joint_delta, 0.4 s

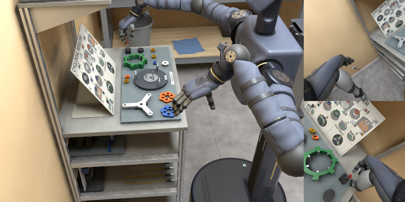R joints 70 67 -66 56 105 -61 -43, 595 -555 101, 0 0 -100, 92 40 0, 11, tips 15 28 125, 15 65 126, 6 44 75, -10 40 66, -21 39 59. L joints 112 85 -62 138 98 -99 54, 340 301 335, 0 0 -100, -100 0 0, 96, tips 15 12 123, 21 -106 124, 4 -106 125, -13 -107 122, -28 -104 102. Torso joints 694. Base. Camera 481 1111 1053, -1 -76 -65, -100 3 -2

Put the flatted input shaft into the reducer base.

R469494504495510526485501t500500500i500500500m500500500r500500500l499500500 L500501500500500500500500 B500500500
